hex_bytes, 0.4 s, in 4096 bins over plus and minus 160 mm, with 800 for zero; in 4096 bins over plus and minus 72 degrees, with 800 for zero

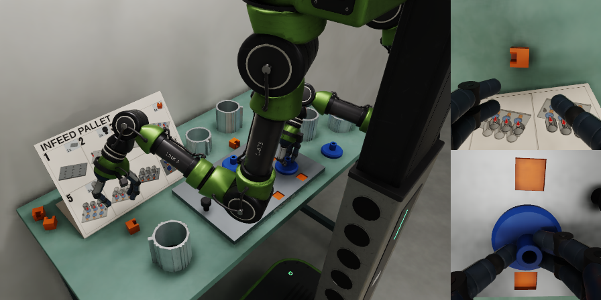R 210 807 958, 3 100 3, 62 -5 78, 14, tips 0 -15 144, 12 16 146, -12 15 146. L -299 741 717, 0 100 -1, -85 -1 -53, 49, tips 0 33 145, 12 -33 146, -12 -33 146. Base. Camera 864, 0 62 78, 100 0 0

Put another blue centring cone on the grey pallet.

80A8097107FF7FE80DB5A80072A80B8008DD8098008D28088008008008008008009CF800800800800800800800800800800800800
